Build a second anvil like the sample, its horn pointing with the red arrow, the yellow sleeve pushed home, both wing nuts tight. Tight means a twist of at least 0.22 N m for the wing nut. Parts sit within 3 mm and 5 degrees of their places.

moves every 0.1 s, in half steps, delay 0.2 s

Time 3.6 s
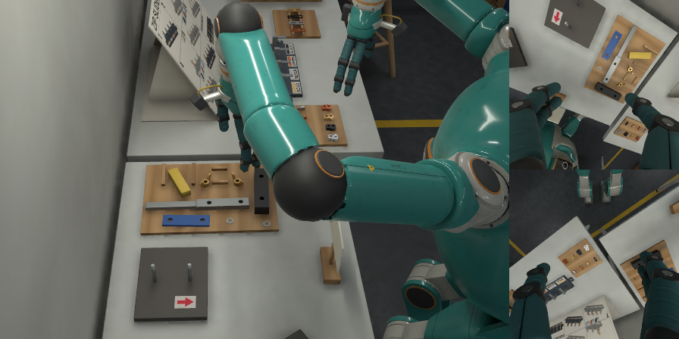C544 R557680517500600500453500412126t500425646i512574647m488574647e585651579 L496681458500600500453500588091t500553646i512445647m488445647e520636389

L516532527500466500500t500492499i500508500m500508500
L516532529502466501500t500493499i500504499m500504499e496494518
L516532527502466501500t500492500i500504500m500504500
L516534527500466500500t500495500i500505500m500505500
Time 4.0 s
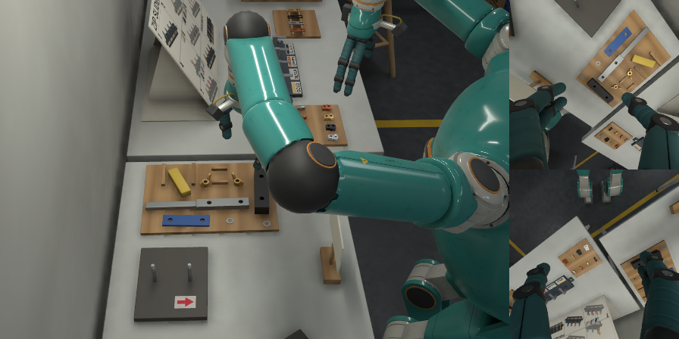C544 R557680517500600500453500412126t500425646i512574647m488574647e585651579 L500689465500600499429501571077t500548646i512453647m488453647e518636393

L514540526500466500500i500505500m500505500
L512542525500466500500t500497500i500505500m500505500
L512542525500466500500t500496500i500505500m500505500
L515542524500466500500t500496500i500505500m500505500
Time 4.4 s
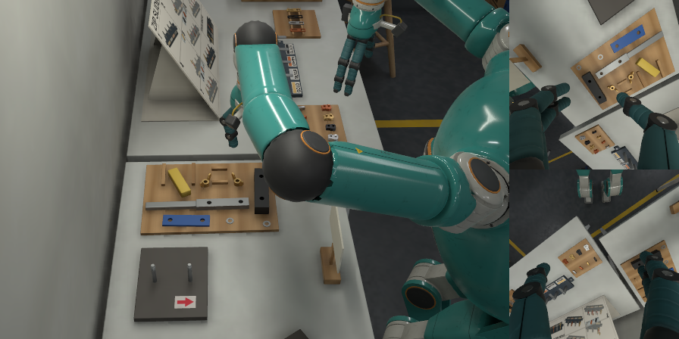C544 R557680517500600500453500412126t500425646i512574647m488574647e585651579 L503696471500600500415500552066t500542646i512458647m488458647e516636397

L515544524502466501500t500495500
L514548522502466501500t500497500i500503500m500503500
L514550522500466500500t500495499i500504499m500504499e493502527
L512544519500470500500t500488497i500510498m500510498
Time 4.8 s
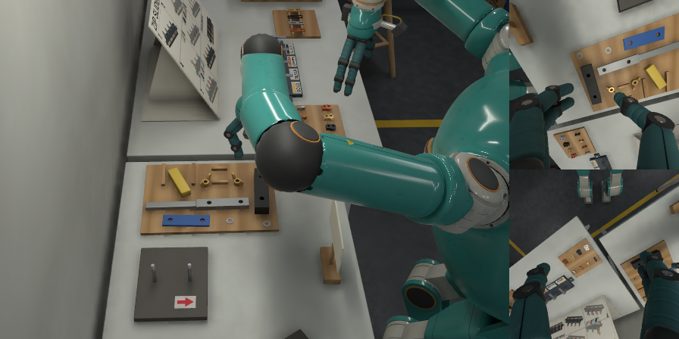C544 R557680517500600500453500412126t500425646i512574647m488574647e585651579 L506706476500600500404500528057t500537646i512463647m488463647e514637402

L511536517500476500500t500498500i500501500m500501500
L509526511501482498500t500494499i500505500m500505500
L506518508502488501500t500503501i500499501m500499501
L502510505502494501500
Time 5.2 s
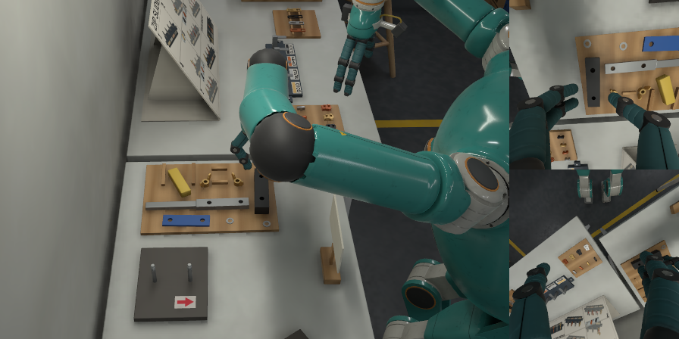C544 R557680517500600500453500412126t500425646i512574647m488574647e585651579 L510716481500600499400500504043t500530644i512469646m488469646e512638409

hold
hold
hold
hold
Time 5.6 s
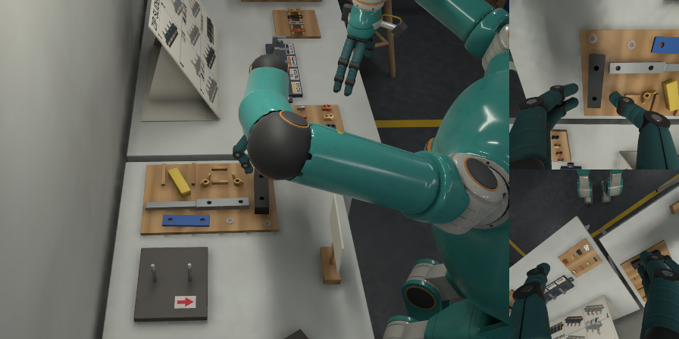C544 R557680517500600500453500412126t500425646i512574647m488574647e585651579 L510718481500600500400500500045t500531645i512469646m488469646e512639410

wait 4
L498508499
L498516499
L499526502
L499534502
L500538500
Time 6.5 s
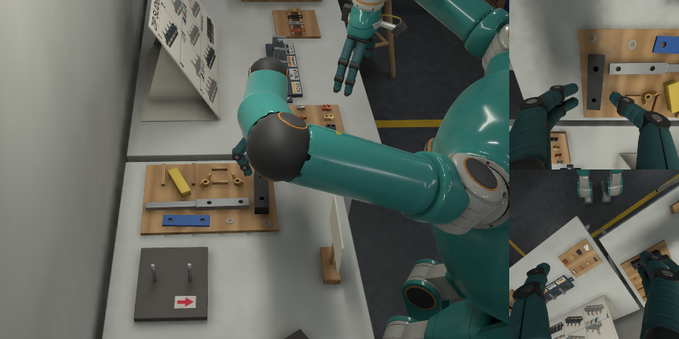C544 R557680517500600500453500412126t500425646i512574647m488574647e585651579 L510721482500600500400500500045t500531645i512469646m488469646e511640410

L500538500
L500534500
L500526500
L500520500
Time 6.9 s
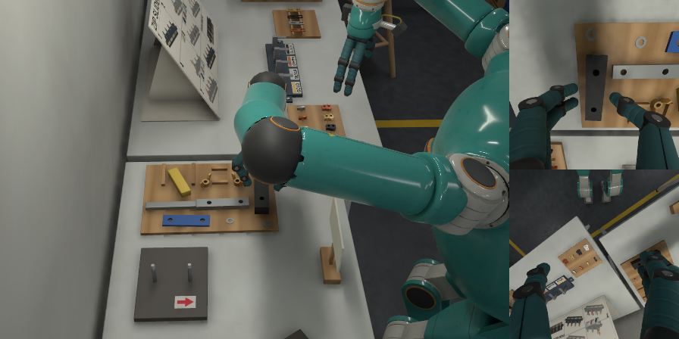C544 R557680517500600500453500412126t500425646i512574647m488574647e585651579 L510729482500600500400500500045t500531645i512469646m488469646e510643412

L500514500e500498506
Le501496504
hold
hold
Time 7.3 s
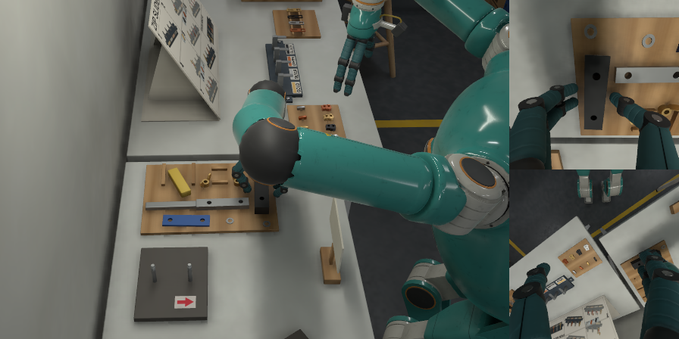C544 R557680517500600500453500412126t500425646i512574647m488574647e585651579 L510733482500600500400500500045t500531645i512469646m488469646e509644413

hold
Lt500497500i500504500m500504500
Lt500496500i500505500m500505500
Lt500496500
Lt500496500i500505500m500505500
Lt500496500i500505500m500505500
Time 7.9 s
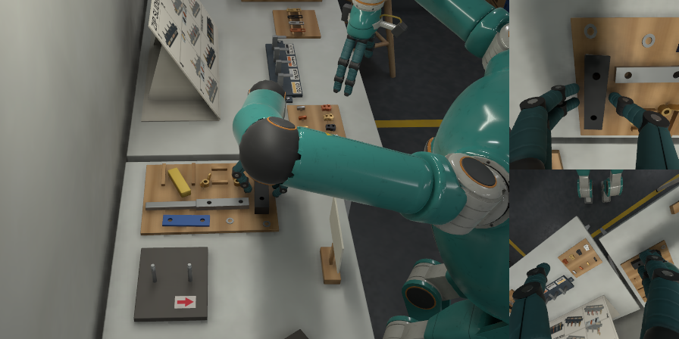C544 R557680517500600500453500412126t500425646i512574647m488574647e585651579 L510733482500600500400500500039t500529645i512473646m488473646e509644413

Lt500496500i500505500m500505500
Lt500496500i500505500m500505500
Lt500499500i500505500m500505500
Lt500501500i500505500m500505500
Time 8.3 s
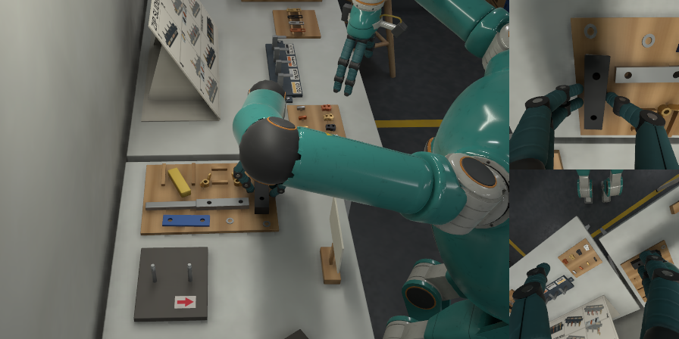C544 R557680517500600500453500412126t500425646i512574647m488574647e585651579 L510733482500600500400500500029t500524645i512478646m488478646e509644413

Lt500492498i500505498m500505498
Lt500482494i500511496m500511496
Lt500475490i500516493m500516493
Lt500477491
Lt500477490i500518493m500518493
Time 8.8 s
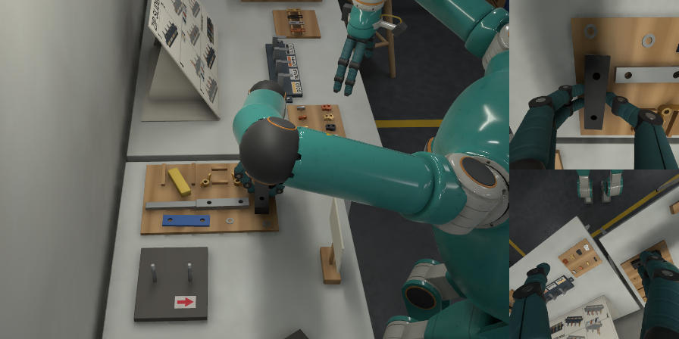C544 R557680517500600500453500412126t500425646i512574647m488574647e585651579 L510733482500600500400500500024t500522645i512481646m488481646e509644413

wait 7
L500486500
L499470497
L497450497
L494436492500502500500
L483438482500508500500
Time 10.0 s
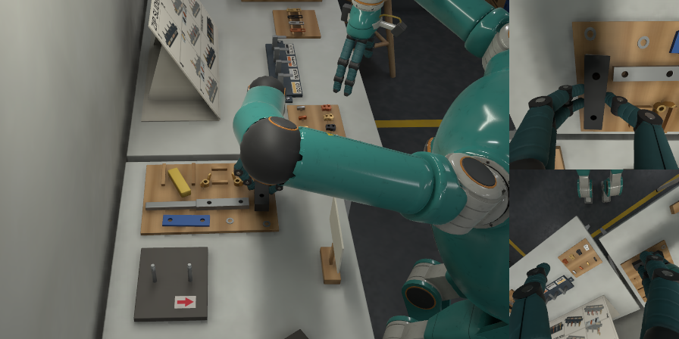C544 R556680517500600500453500412126t500425646i512574647m488574647e585651579 L509727481500600500400500500024t500522645i512481646m488481646e510642411

L474450470500516500500
L473466463500524500500
L473476461500530500500
L475482462500530500500
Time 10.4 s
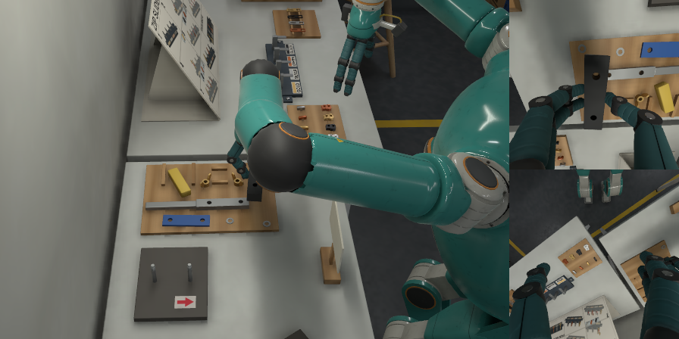C544 R556680517500600500453500412126t500425646i512574647m488574647e585651579 L505717475500600500401500512024t500522645i512481646m488481646e512640403

L474484464500530500500
L474486464499530502500e510502470
L476488464499530502500e512500472
L476488464500530500500e510504472
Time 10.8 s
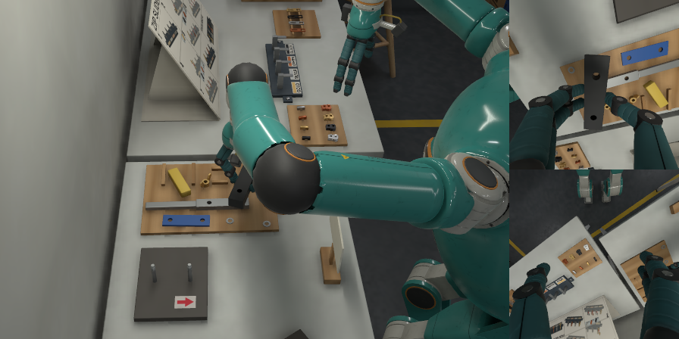C544 R556680517500600500453500412126t500425646i512574647m488574647e585651579 L500714468501600500405500532024t500522645i512481646m488481646e514642396

L474490464500530500500e509506474
L474492464500528500500
L476492464498528499500
L476492464499530502500
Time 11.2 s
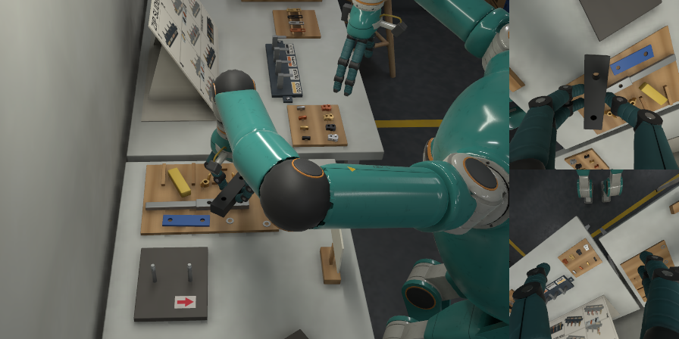C544 R556680517500600500453500412126t500425646i512574647m488574647e585651579 L493712459501600500416500555024t500522645i512481646m488481646e516643388

L474496464499530502500
L474496466500530500500
L476498466500530500500
L478498467500530500500
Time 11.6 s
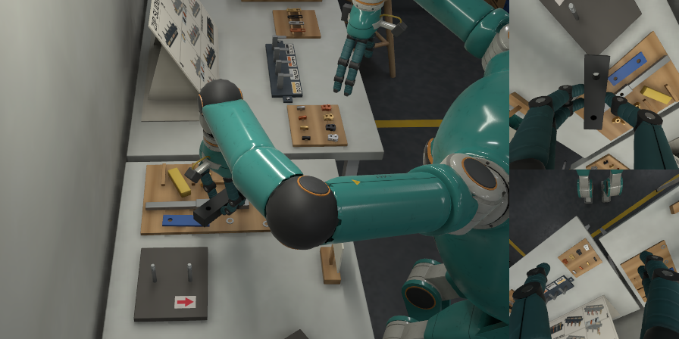C544 R557680517500600500453500412126t500425646i512574647m488574647e585651579 L488712452500600500429500570024t500522645i512481646m488481646e518645384

L477496469500530500500
L479496469500530500500
L479498469499530502500
L479498469499530502500
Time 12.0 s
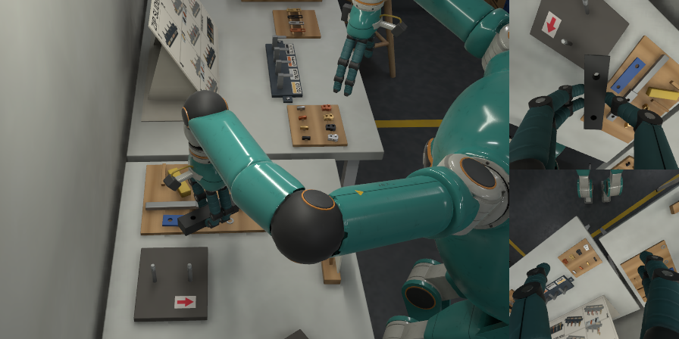C544 R556680517500600500453500412126t500425646i512574647m488574647e585651579 L482712443501600500450500586024t500522645i512481646m488481646e520647379

L478498467500530500500
L476500466500530500500
L474502464500528500500e508498490
L470502458500528500500
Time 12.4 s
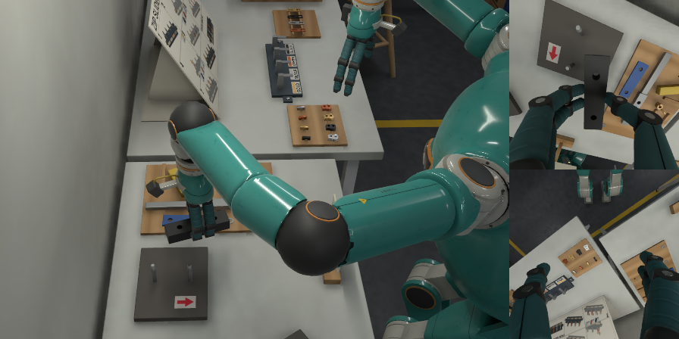C544 R556680517500600500453500412126t500425646i512574647m488574647e585651579 L478712437500600500468500595024t500522645i512481646m488481646e521648377

L469504455500528500500
L472510459499522502500
L476512466499516502500
L481510475500510500500
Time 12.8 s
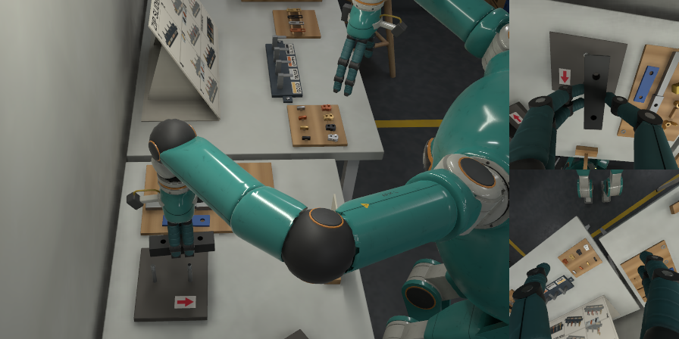C544 R556680517500600500453500412126t500425646i512574647m488574647e585651579 L471714428501600500489500599024t500522645i512481646m488481646e522649374

L489508483500506500500
hold
L499498497
L500496500
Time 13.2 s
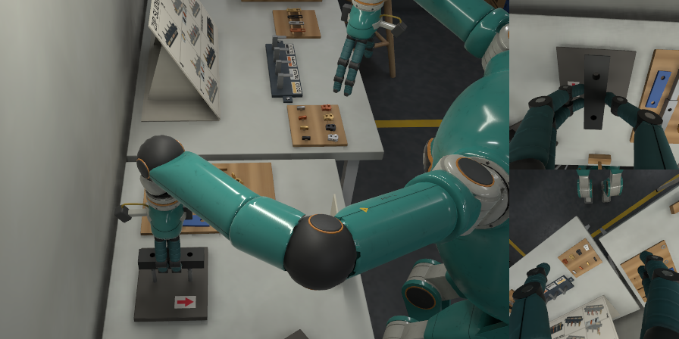C544 R556680517500600500453500412126t500425646i512574647m488574647e585651579 L468717423500600500496500600024t500522645i512481646m488481646e523650373

hold
hold
hold
L501496503
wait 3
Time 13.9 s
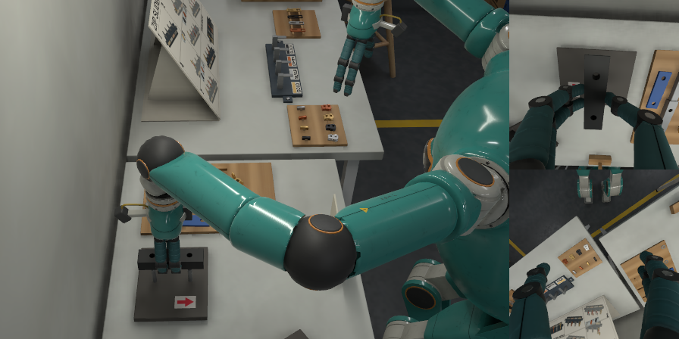C544 R556680517500600500453500412126t500425646i512574647m488574647e585651579 L468717423500600500496500600024t500522645i512481646m488481646e523650373

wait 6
L499498502
hold
L499500502
L500502500
L500504500
L500502500
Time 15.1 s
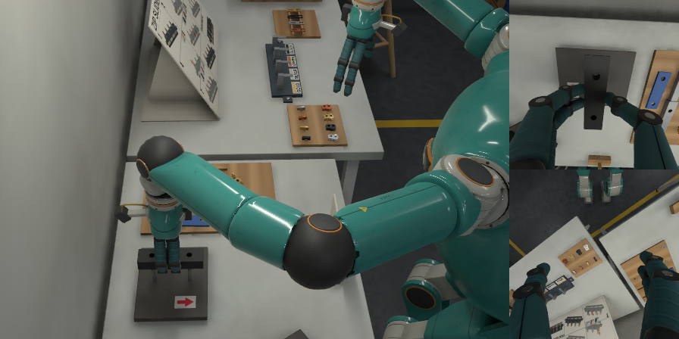C544 R556680517500600500453500412126t500425646i512574647m488574647e585651579 L467718423500600500496500600024t500522645i512481646m488481646e522651373

L500502500
L500502500
L500502500
L499502502
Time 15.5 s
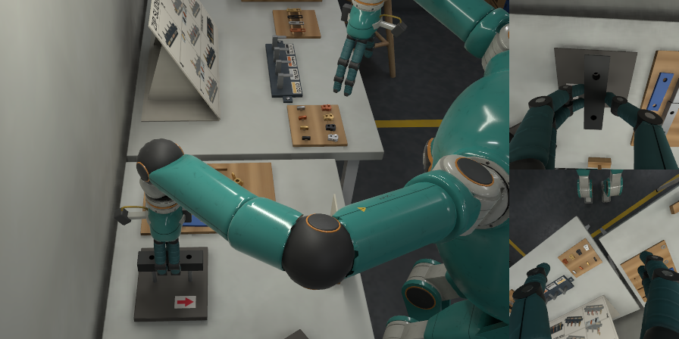C544 R556680517500600500453500412126t500425646i512574647m488574647e585651579 L467719423500600500496500600024t500522645i512481646m488481646e522651373

L499502502
L501502503
L502502501
hold
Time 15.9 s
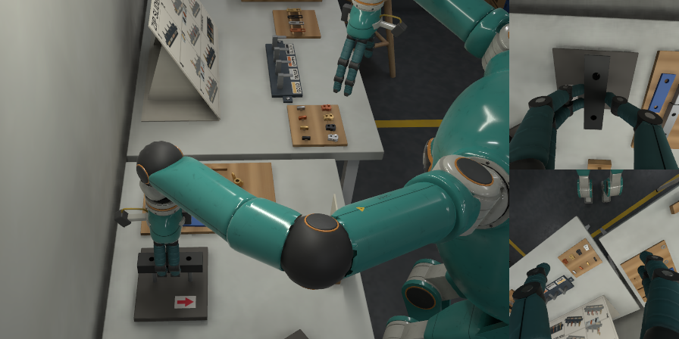C544 R556680517500600500453500412126t500425646i512574647m488574647e585651579 L467721423500600500496500600024t500522645i512481646m488481646e522651374

L500498500
hold
hold
hold
hold
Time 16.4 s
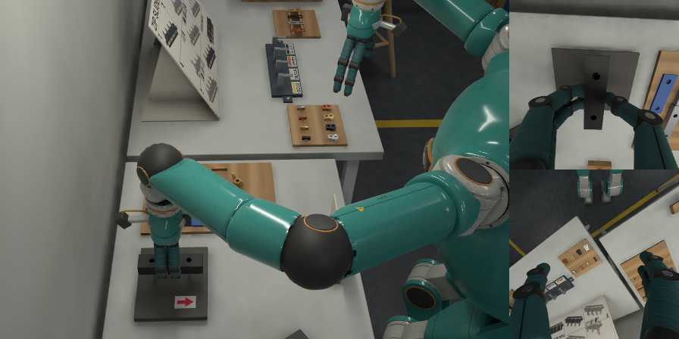C544 R556680517500600500453500412126t500425646i512574647m488574647e585651579 L467721423500600500496500600024t500522645i512481646m488481646e522651374

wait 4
L502498501
L503502499
L503506499
L501510498
L500510500
L500510500
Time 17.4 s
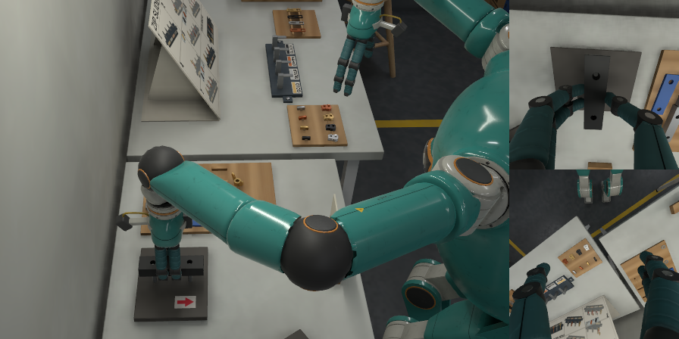C544 R556680517500600500453500412126t500425646i512574647m488574647e585651579 L468723423500600500496500600024t500522645i512481646m488481646e522652374

L502508501
L502508501
L500508500
L500510500
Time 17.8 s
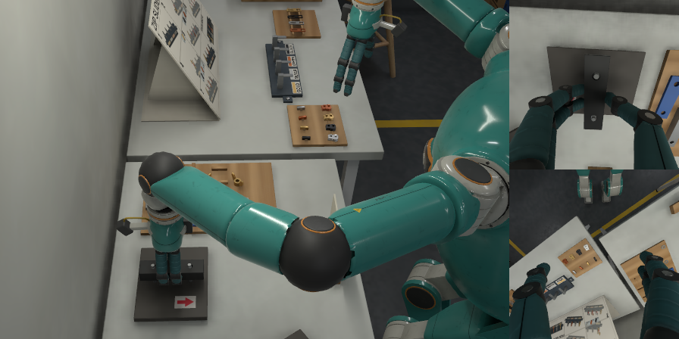C544 R556680517500600500453500412126t500425646i512574647m488574647e585651579 L468726423500600500496500600024t500522645i512481646m488481646e522652374

L500510500
L500510500
L500508500
L500506500
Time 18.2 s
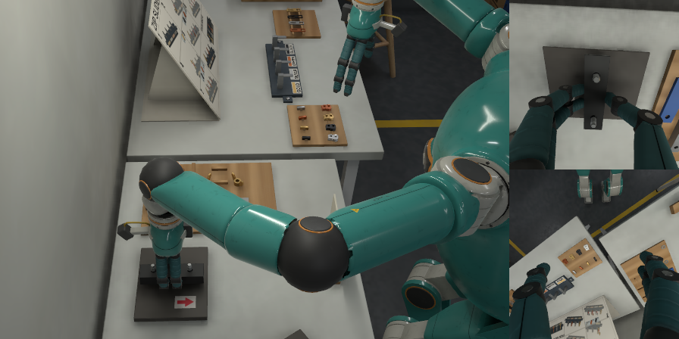C544 R556680517500600500453500412126t500425646i512574647m488574647e585651579 L467729423500600500496500600024t500522645i512481646m488481646e521653374

L502504501
hold
L500498500
hold
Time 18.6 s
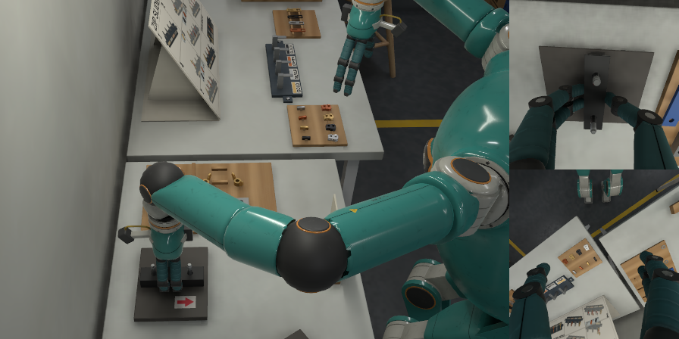C544 R556680517500600500453500412126t500425646i512574647m488574647e585651579 L468731423500600500496500600024t500522645i512481646m488481646e521653374

hold
hold
hold
hold
L501498498
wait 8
L500502500t500487496i500510497m500510497
Lt500499500i500501500m500501500
Lt500501500i500499500m500499500
Lt500502500i500498500m500498500
Lt500503500i500497500m500497500
Lt500503500i500496500m500496500
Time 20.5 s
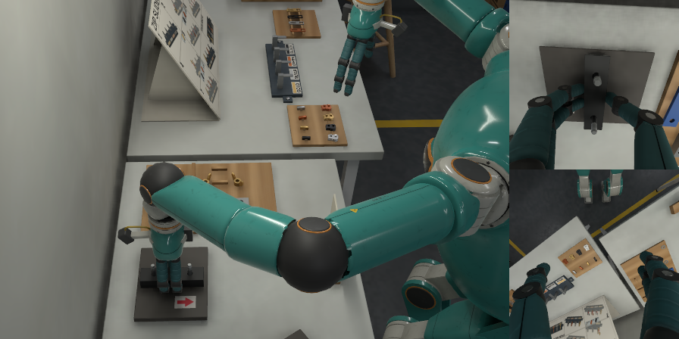C544 R557680517500600500453500412126t500425646i512574647m488574647e585651579 L467731423500600500496500600028t500524645i512479647m488479646e521654374

Lt500503500
Lt500501500i500497500m500497500
Lt500501500i500498500m500498500
hold
Li500499500m500499500
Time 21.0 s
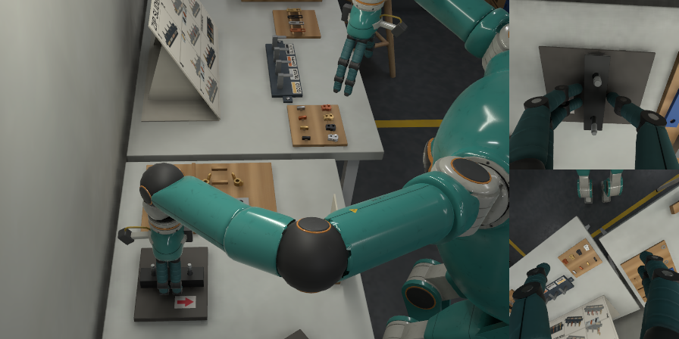C544 R557680517500600500453500412126t500425646i512574647m488574647e585651579 L467731423500600500496500600037t500528645i512474647m488474647e521654374

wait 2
L502486501
L502470501
L500452500
L499442504
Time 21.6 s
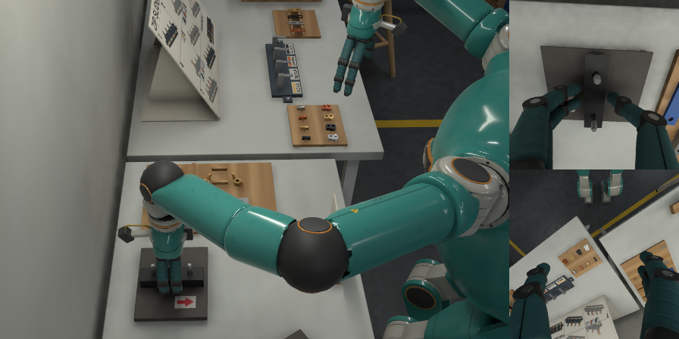C544 R557680517500600500453500412126t500425646i512574647m488574647e585651579 L468728423500600500496500600037t500528645i512473647m488473647e521653374

L502448518e499484508
L509460537t500499500i500501500m500501500e491482520
L514478551
L515494560
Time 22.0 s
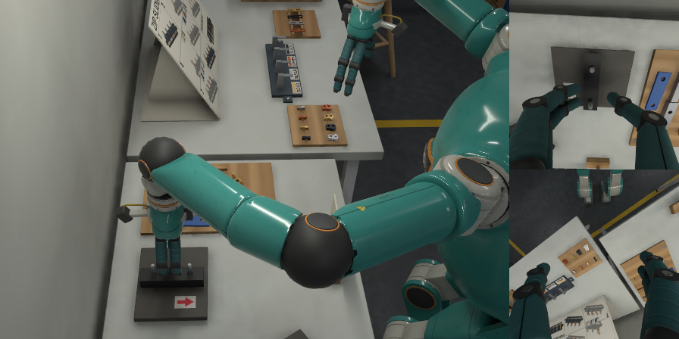C544 R557680517500600500453500412126t500425646i512574647m488574647e585651579 L468717427500600500496500600037t500528645i512473647m488473647e521650375

L516500565
L517500563
L517502563t500496499i500503499m500503499
L518506563t500498500i500502500m500502500
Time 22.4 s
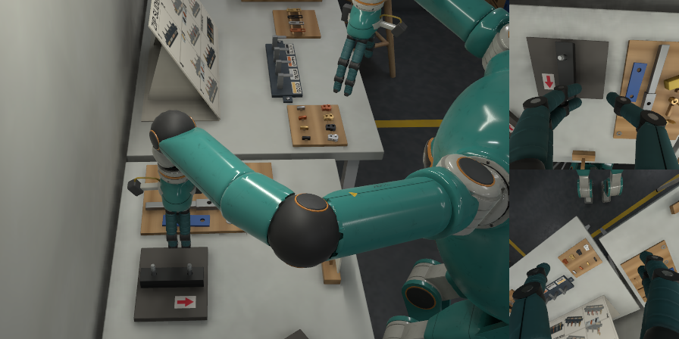C544 R557680517500600500453500412126t500425646i512574647m488574647e585651579 L472716441500600500496500600035t500527645i512474647m488474647e517649382

L519508562500498500500t500496499i500503499m500503499e483490543
L517510563t500500501i500501500m500501500
L515512562500498500500t500497500i500502500m500502500
L515518560t500500501
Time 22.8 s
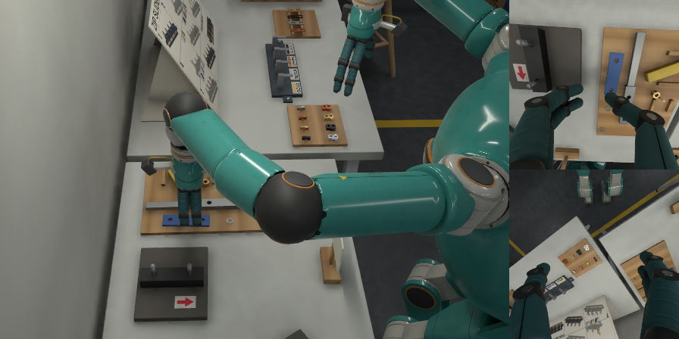C544 R557680517500600500453500412126t500425646i512574647m488574647e584651579 L476718455500600499495501600030t500524645i512477646m488477646e513647392

L516522558503498499500t500496499i500502500m500502500
L515526556t500501500i500500501m500500501
L511530542500500500500t500501500
L508534526
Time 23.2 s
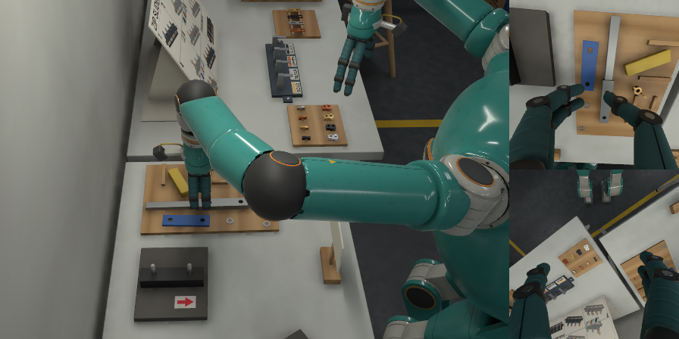C544 R557680517500600500453500412126t500425646i512574647m488574647e585651579 L479723468500600500494500600026t500522645i512478646m488478646e509648401

L504528514
L502520507
L501510503
hold
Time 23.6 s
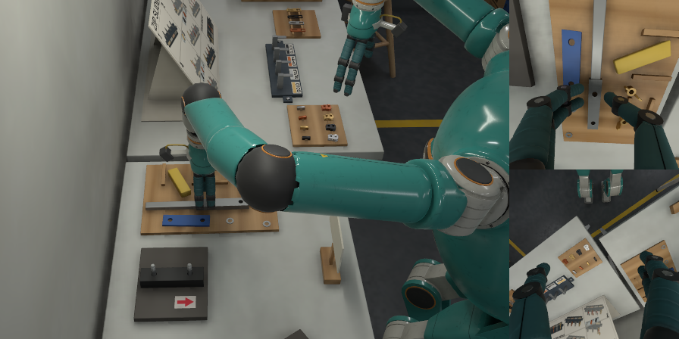C544 R557680517500600500453500412126t500425646i512574647m488574647e585651579 L480729472500600500494500600028t500523645i512477647m488477647e508651406

hold
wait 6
L497502501
L496504501
L496508501
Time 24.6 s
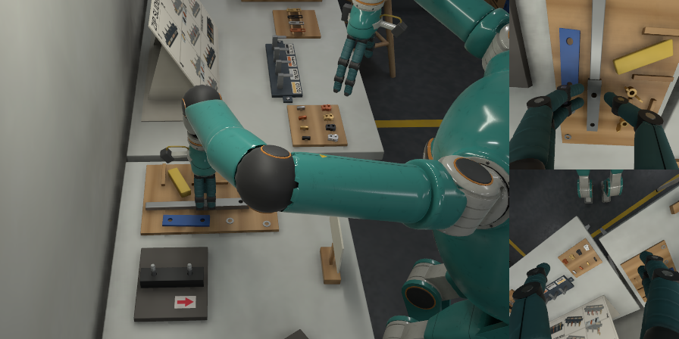C544 R557680517500600500453500412126t500425646i512574647m488574647e585651579 L480729472500600500494500600028t500523645i512477647m488477647e508651406

L497512501
L498514499e501496504
L498514499e501496504
L500510500e497506501
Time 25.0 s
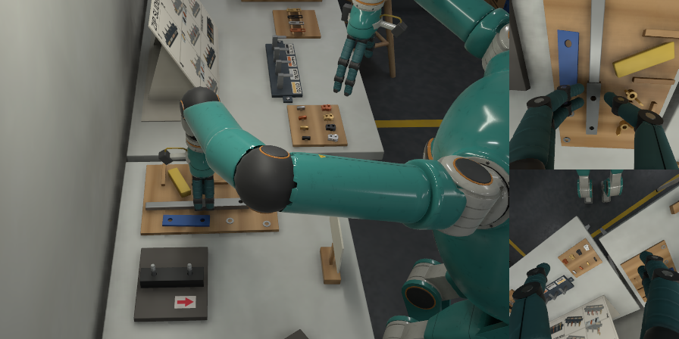C544 R557680517500600500453500412126t500425646i512574647m488574647e585651579 L479731472500600500494500600028t500523645i512477647m488478647e507651407

L499510502e497508503
hold
L500504500
hold
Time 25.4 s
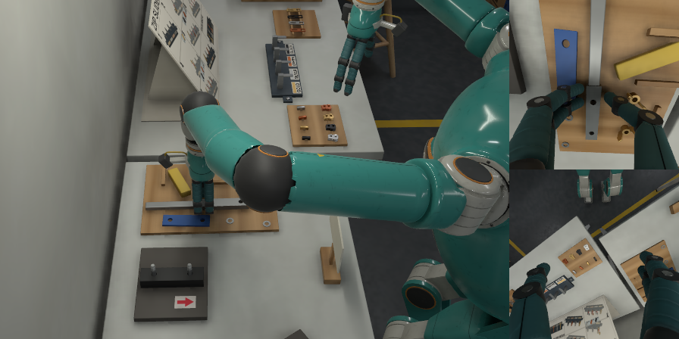C544 R557679517500600500453500412126t500425646i512574647m488574647e585651579 L479733472500600500494500600028t500523645i512477647m488477647e507652407

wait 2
Lt500496500i500506499m500506499
hold
Lt500496500i500506500m500506500
Lt500496500i500499500m500501500
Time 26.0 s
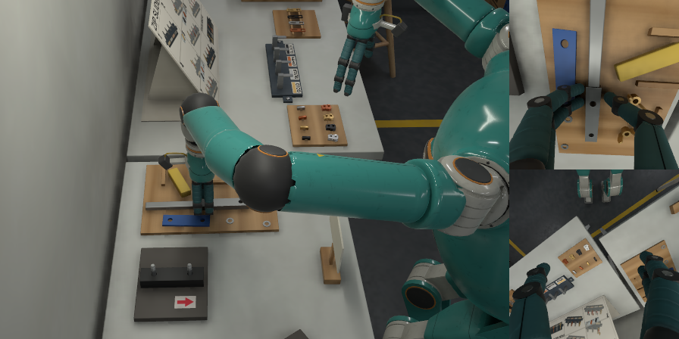C544 R557680517500600500453500412126t500425646i512574647m488574647e585651579 L479734472500600500494500600026t500522645i512479647m488479647e507652407

Lt500498500i500499500m500499500
Lt500492497i500507497m500507497
Lt500485493i500514495m500515495
Lt500479489i500519492m500520492
Lt500479490i500518493m500518493
